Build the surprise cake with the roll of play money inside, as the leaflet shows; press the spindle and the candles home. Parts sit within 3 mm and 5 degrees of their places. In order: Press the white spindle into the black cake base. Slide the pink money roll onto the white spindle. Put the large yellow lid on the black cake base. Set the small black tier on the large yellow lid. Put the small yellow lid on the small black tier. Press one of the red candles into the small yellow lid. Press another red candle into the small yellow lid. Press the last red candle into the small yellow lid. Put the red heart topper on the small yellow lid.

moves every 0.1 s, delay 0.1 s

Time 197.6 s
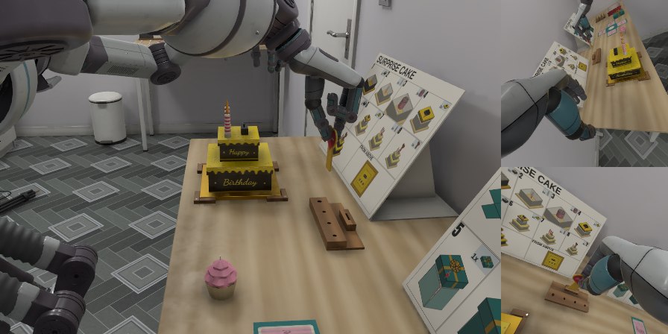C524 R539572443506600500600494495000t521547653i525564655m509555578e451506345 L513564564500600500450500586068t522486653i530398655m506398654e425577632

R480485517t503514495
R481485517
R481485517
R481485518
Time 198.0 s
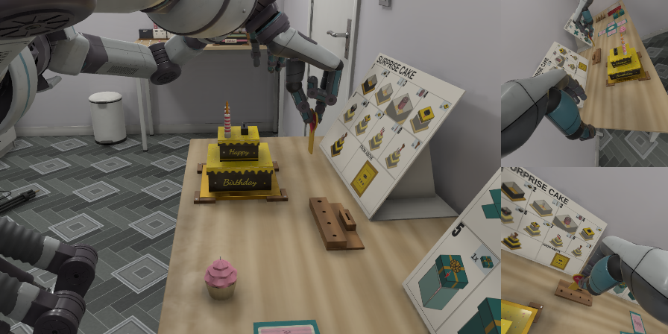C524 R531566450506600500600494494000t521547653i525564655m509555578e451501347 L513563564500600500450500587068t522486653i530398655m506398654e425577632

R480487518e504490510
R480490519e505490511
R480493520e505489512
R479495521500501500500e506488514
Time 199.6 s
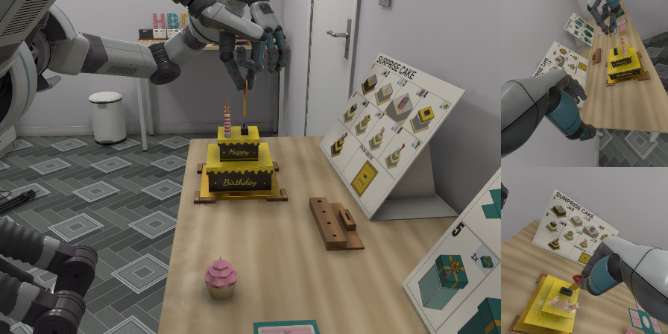C524 R499559483507600500600493493000t521547653i525564655m509555578e460482372 L513563564500600500450500586068t522486653i530398655m506398654e425576632

R500506500
hold
hold
hold
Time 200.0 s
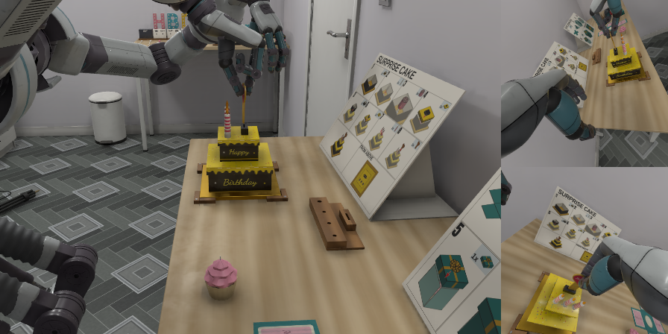C524 R499562484507600500600493493000t521547653i525564655m509555578e461483373 L513563564500600500450500587068t522486653i530398655m506398654e425576632

hold
R500501500
R500501500500501500500
R500501500500502500500
R501501500500503499500
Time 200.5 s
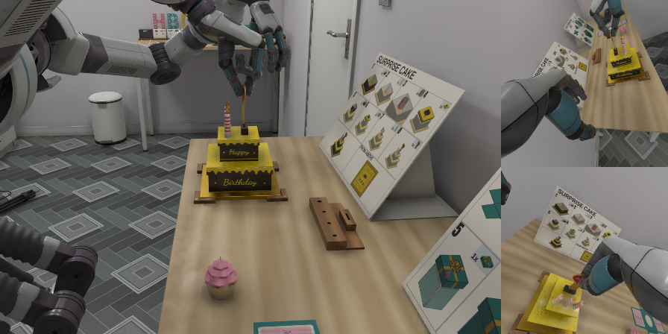C524 R499562484506600500599494492000t521547653i525564655m509555578e461483373 L513563564500600500450500586068t522486653i530398655m506398654e425577632

R501502500500503499500
R500502500500503499500
R500502500501503499500
R500502499
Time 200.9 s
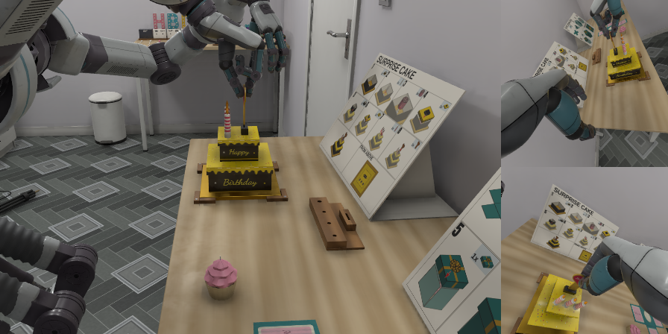C524 R499563484508600500599492488000t521547653i525564655m509555578e462482375 L513564564500600500450500586068t522486653i530398655m506398654e425576632

R500502499500502500500
R500501500500502500500
hold
hold
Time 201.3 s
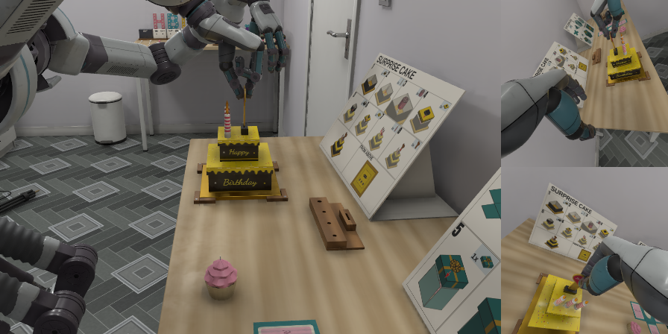C524 R499563484508600500599492485000t521547653i525564655m509555578e462482376 L513563564500600500450500586068t522486653i530398655m506398654e425576632

hold
R499500499
hold
hold
R500501500t504514495i502487495
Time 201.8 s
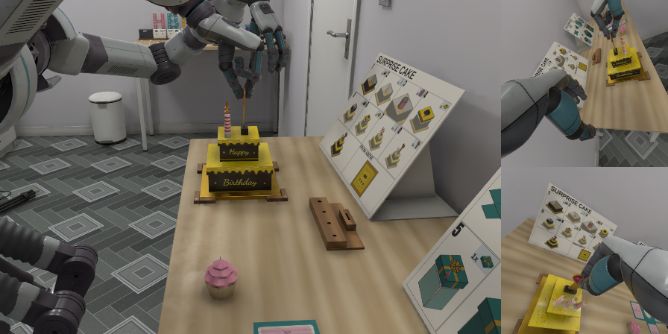C524 R499563484508600500599492485000t521547653i525564655m509555578e462482376 L513563564500600500450500586068t522486653i530398655m506398654e425576632

hold
R500502500
hold
hold
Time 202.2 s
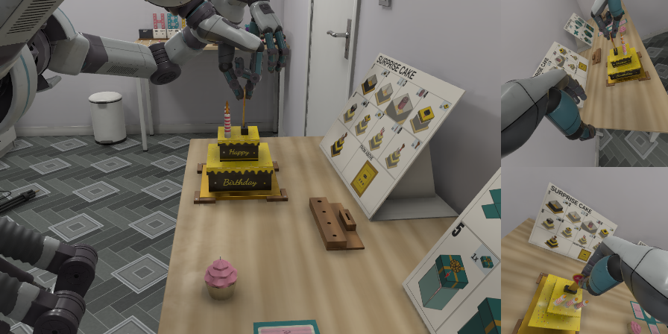C524 R499564484508600500599492485000t522547653i525565655m509555578e462482376 L513563564500600500450500586068t522486653i530398655m506398654e425576632

hold
R500501500
hold
R500502500
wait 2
R500501500
R500500500
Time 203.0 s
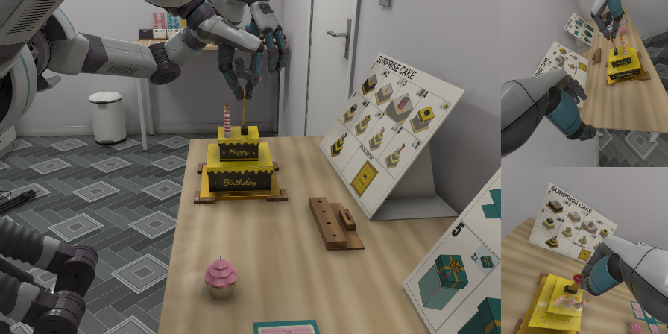C524 R499564484508600500599492485000t522548652i525565655m509555578e463482376 L513564564500600500450500586068t522486653i530398655m506398654e425576632

hold
R501500500
Re502503499
hold
R501500499
hold
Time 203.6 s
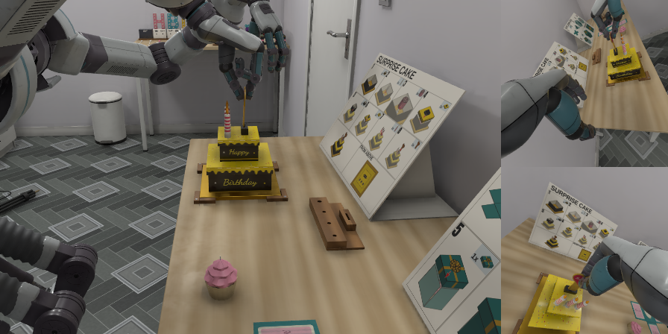C524 R499564484508600500599492485000t522548652i525565655m509555578e463483376 L513563564500600500450500586068t522486653i530398655m506398654e425576632

R500500500
hold
hold
hold
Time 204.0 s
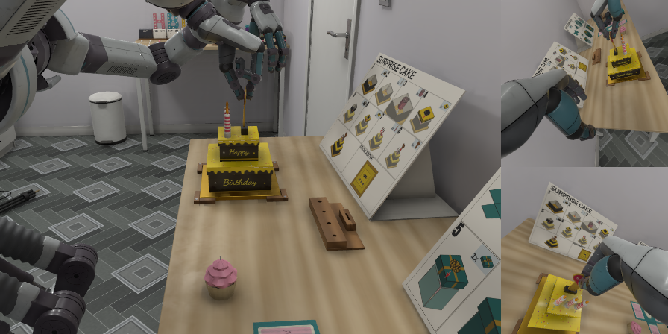C524 R499564484508600500599492485000t522548652i525565655m509555578e463483376 L513564564500600500450500586068t522486653i530398655m506398654e425576632

R500500500500500499500
hold
R500500500500500499500
R500500500500500499500
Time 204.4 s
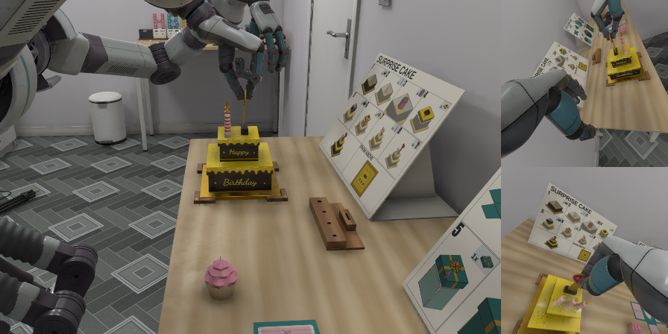C524 R499564484509600500598491485000t522548652i525565655m509555578e463482376 L513563564500600500450500586068t522486653i530398655m506398654e425576632

R500500500500500499500
R499500500500500499500
R499500500500500499500
hold
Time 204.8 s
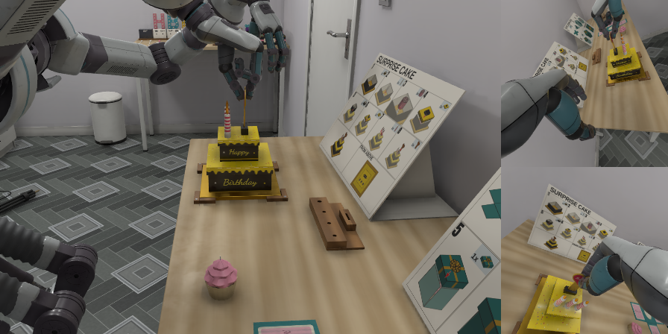C524 R499564484511599500598490485000t522547652i525565655m509555578e463482376 L513564564500600500450500586068t522486653i530398655m506398654e425576632

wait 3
R500501500
R500502500
R500502500
R500502500
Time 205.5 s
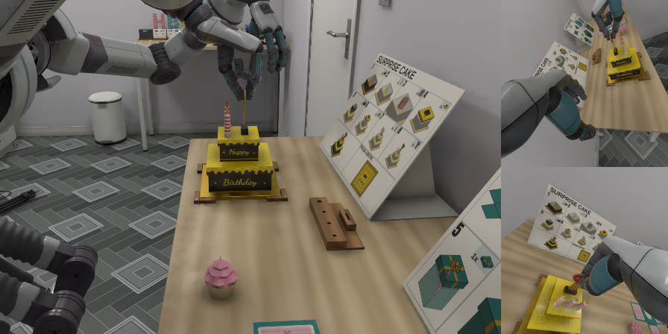C524 R499564484511599500598489485000t522547652i525565655m509555578e463482376 L513563564500600500450500586068t522486653i530398655m506398654e425576632

hold
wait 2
R500500500
R500501500
R500502500
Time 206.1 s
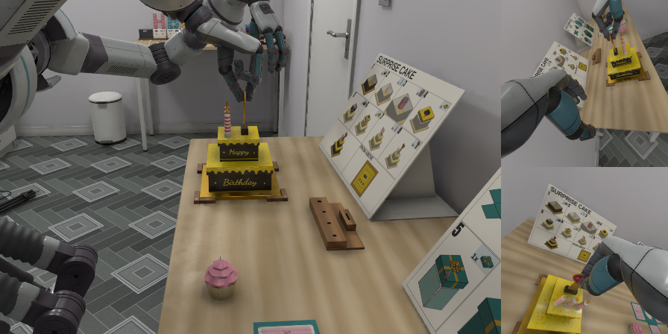C524 R499565484511599500598489485000t522548652i525565655m509555578e463482376 L513563564500600500450500586068t522486653i530398655m506398654e425576632

R500503500
R500503500
R499503500
R499503500
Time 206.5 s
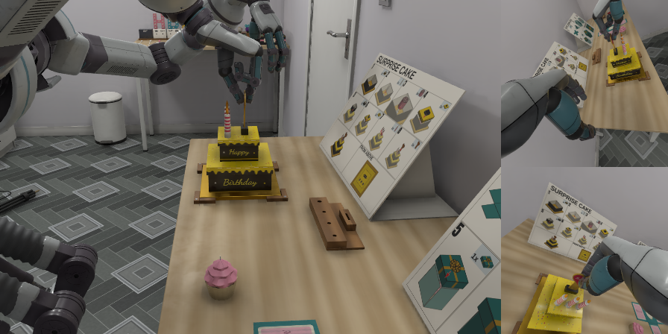C524 R499566484511599500598489485000t522548652i525565655m509555578e464483376 L513564564500600500450500586068t522486653i530398655m506398654e425576632

R500503500
R500503500
R500504500
R500504500
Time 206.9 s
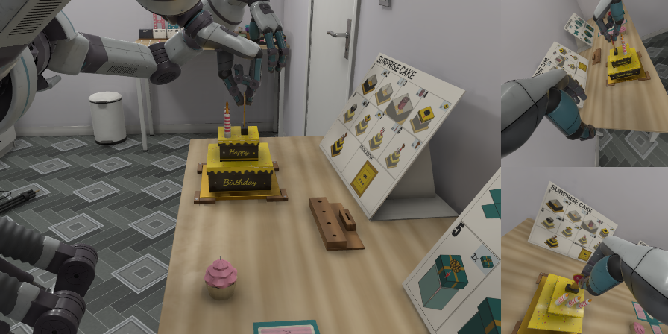C524 R499567484511599500598489485000t522548652i525565655m509555578e464483377 L513563564500600500450500586068t522486653i530398655m506398654e425576632

R500503500
hold
R500502499
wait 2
R500502500
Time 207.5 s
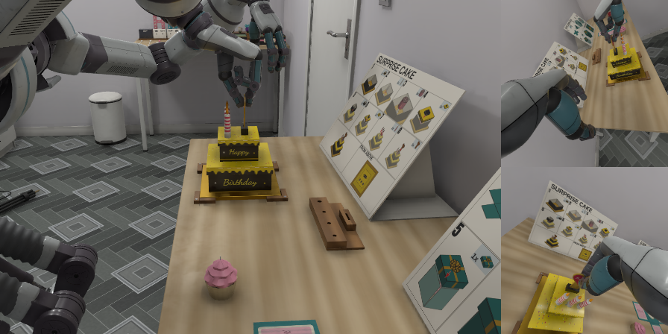C524 R499568484511599500598489485000t522548652i525565655m509555578e464483377 L513563564500600500450500586068t522486653i530398655m506398654e425576632

hold
Rt503510497i502490497
Rt501503499i501496499
R500501499t500499500i500500499
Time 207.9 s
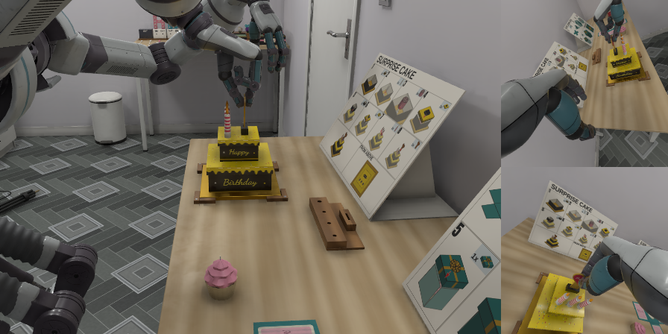C524 R499568484511599500598489485000t522548652i525565655m509555578e464483377 L513563564500600500450500586068t522486653i530398655m506398654e425576632

Ri499501500
R500501500t500500499
R500501500i499504501
Rt500499500i499506500
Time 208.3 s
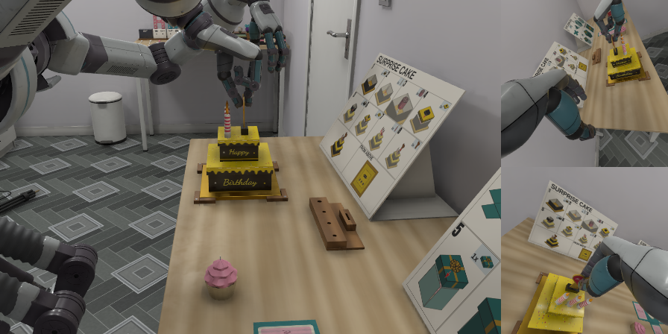C524 R499568484511599500598489485000t521544653i525564655m509555578e464483377 L513563564500600500450500586068t522486653i530398655m506398654e425576632

Rt501494500i499511499m500499504
Rt500491501i499510498m500500507
Rt500494501i499512499m500500507
Rt500499500i499505500m500497506
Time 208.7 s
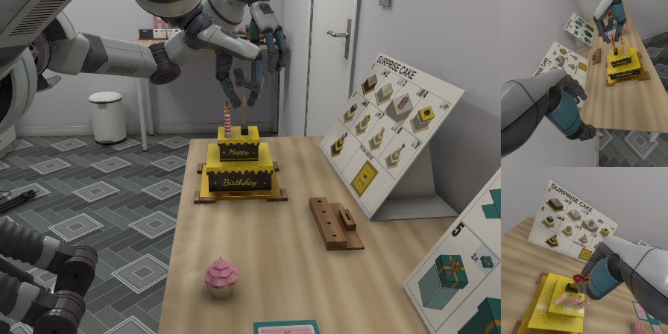C524 R499568483511599500598489485006t521538653i524574654m509555584e464483377 L513563564500600500450500586068t522486653i530398655m506398654e425576632

Rt500502500i500501501m500498505
Rt500503500m500500506
hold
R500498500
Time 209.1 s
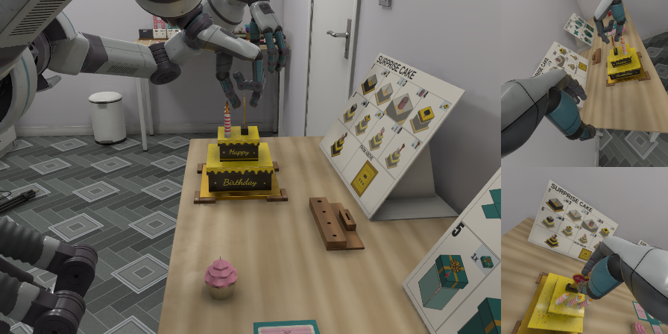C524 R499568484511599500598489485005t521539653i524577655m509553591e464483377 L513563564500600500450500586068t522486653i530398655m506398654e425576632

R500497500
R500494500
R500492500
R500489500e497499497
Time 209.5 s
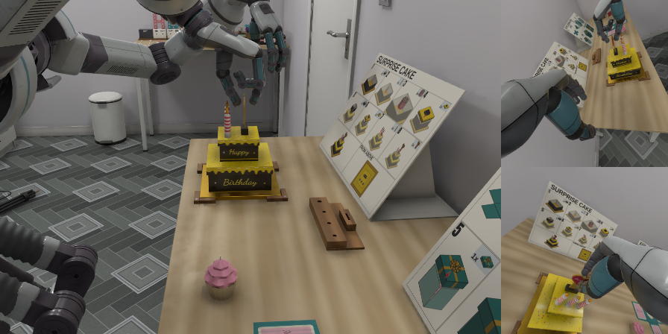C524 R499567484511599500598489485005t521540653i524577655m509554593e464483376 L513564564500600500450500586068t522486653i530398655m506398654e425576632

R500486500
R500484500
R500483500
R500489500
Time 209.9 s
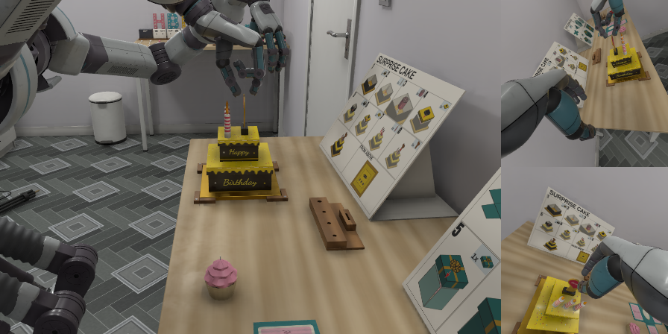C524 R499561483511599500598489485005t521540653i524577655m509554593e462481375 L513563564500600500450500587068t522486653i530398655m506398654e425577632

hold
hold
hold
hold
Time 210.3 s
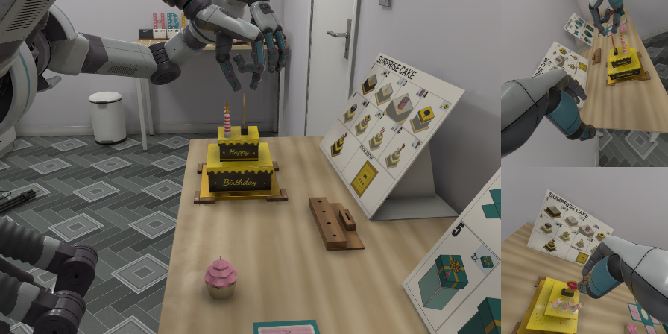C524 R499559483511599500598489485005t521540653i524577655m509554593e461480375 L513564564500600500450500586068t522486653i530398655m506398654e425577632

R499497500t500498500i499502500
R500493500t500494500i499505500
R500487500t500491500i499508500
R500482499t500490500i499510500
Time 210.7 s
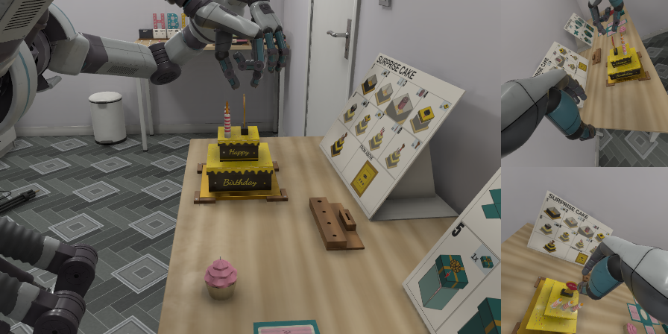C524 R499557483511599500598489485010t521536653i523580655m509554593e460479375 L513563564500600500450500586068t522486653i530398655m506398654e425577632

R501480494500499500500t500489500i499511500e492499489
R501482487500497500500t500489500i499511500
R503489479500496501500t500489500i499511500
R504494473500495501500t500489500i499511500
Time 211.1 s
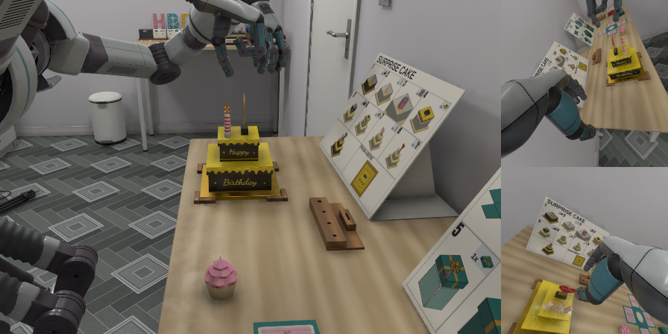C524 R499549480511599500599489488031t521523653i522594655m509554593e456479370 L513564564500600500450500586068t522486653i530398655m506398654e425576632

R504496470500495501500t500489500i500511500
R504496470500495501500t500489500i500510500e483520465
R504496471499495502500t500489500i500510500e484522465
R504497470499494502500t500489500i500510500
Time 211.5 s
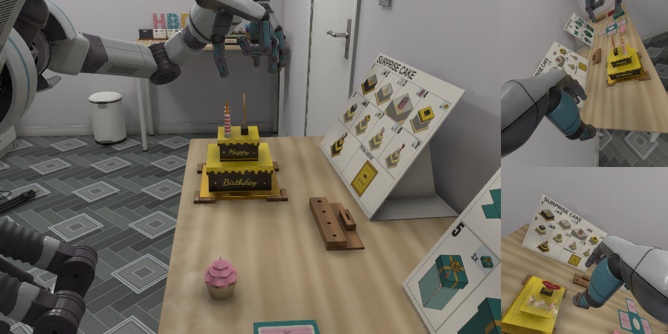C524 R500547468509600501599491495052t521509653i521608655m509554593e449485356 L513563564500600500450500586068t522486653i530398655m506398654e425577632

R504497470500494501500t500489500i500511500
R504496470500495501500t500489500i500509500
R504496470499495501500i500506500
R505496471499495502500
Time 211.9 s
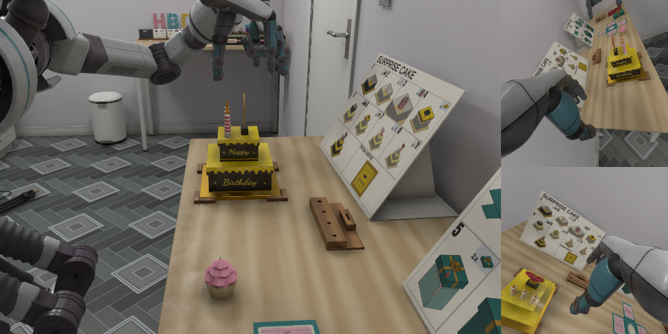C524 R502546455507600501600493503074t521494653i521622655m509554593e441494343 L513563564500600500450500586068t522486653i530398655m506398654e425577632

R505496471500495502500
R505497471500495501500e481525476
R504497470500495501500e482525479
R504497470499494502500e482523481
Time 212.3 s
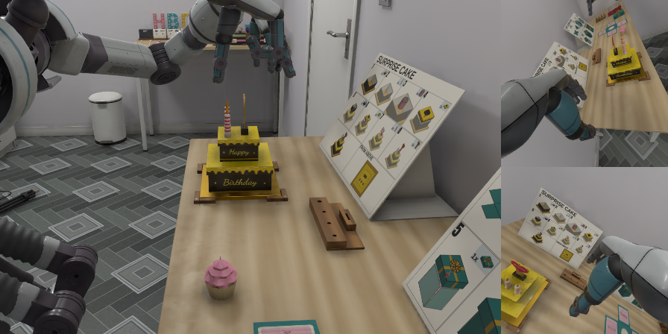C524 R504544443505600501599495511075t521492653i521622655m509554593e432503333 L513563564500600500450500586068t522486653i530398655m506398654e425577632

R504495470499494501500
R504496471499495501500
R504496471500495501500
R504496471500495502500
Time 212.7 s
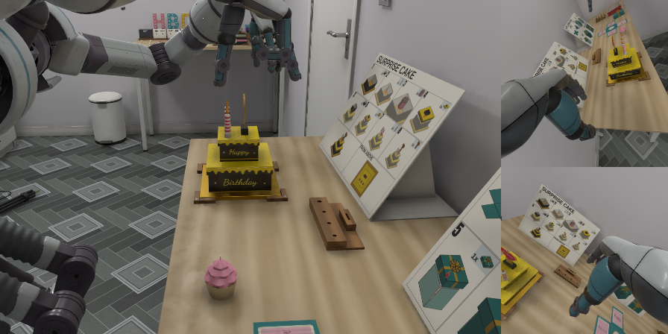C524 R505543430503600500598497519075t521492653i521622655m509554593e424512325 L513563564500600500450500586068t522486653i530398655m506398654e425577632

R504496470500495502500
R504496471499495501500
R504496474499495501500
R503497478499496501500
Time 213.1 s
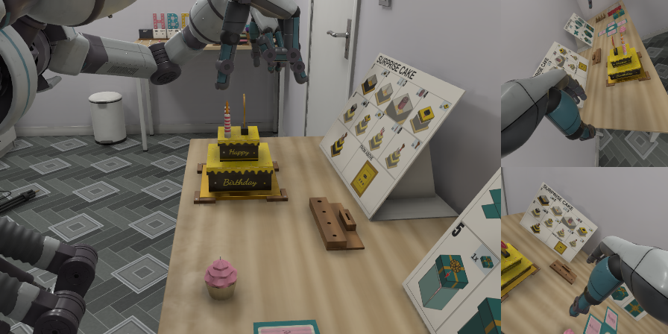C524 R507541418501600500596499527075t521492653i521622655m509554593e417520321 L513563564500600500450500586068t522486653i530398655m506398654e425577632

R502498484500497501500
R501499491
R501500496
hold
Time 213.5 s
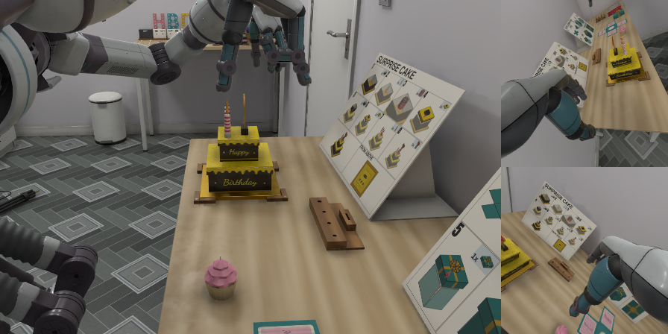C524 R507540412500600500595500530075t521492653i521622655m509554593e414523319 L513563564500600500450500586068t522486653i530398655m506398654e425577632

R500500500
hold
hold
hold
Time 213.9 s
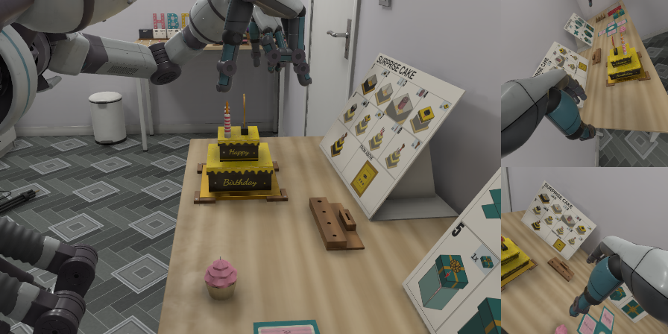C524 R507540412500600500595500530075t521492653i521622655m509554593e414523319 L513563564500600500450500586068t522486653i530398655m506398654e425577632

hold
hold
hold
hold
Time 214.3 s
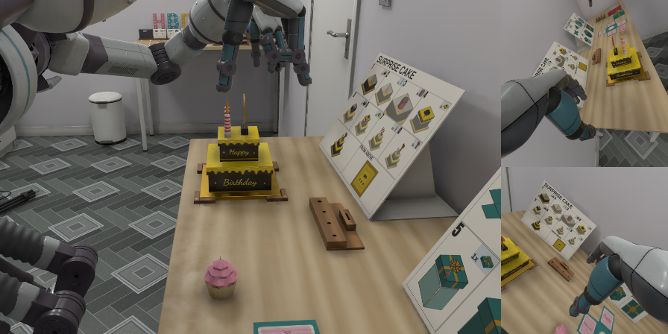C524 R507540412500600500595500530075t521492653i521622655m509554593e414523319 L513563564500600500450500586068t522486653i530398655m506398654e425577632

done
